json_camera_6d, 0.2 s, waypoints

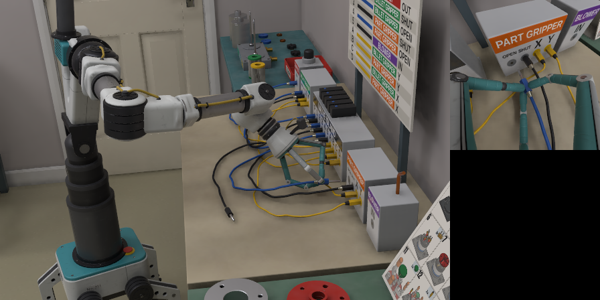R 271 98 1643, 71 70 0, -64 65 -41, 9, tips 0 -7 163, 12 7 168, -12 3 168. Base. Camera 877, -6 -89 -45
{"arm": {"position": [0.271, 0.098, 1.643], "rotation": [0.287, -0.287, -0.914, -0.639, 0.654, -0.406], "gripper": 0.009, "thumb": [0.000, -0.007, 0.163], "index": [0.012, 0.007, 0.168], "middle": [-0.012, 0.003, 0.168]}, "base": [0.000, 0.000, 0.000]}

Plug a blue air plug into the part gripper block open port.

{"arm": {"position": [0.279, 0.101, 1.645], "rotation": [0.288, -0.293, -0.912, -0.637, 0.652, -0.411], "gripper": 0.000, "thumb": [0.000, -0.006, 0.162], "index": [0.004, 0.003, 0.164], "middle": [-0.004, 0.001, 0.164]}, "base": [0.000, 0.000, 0.000]}
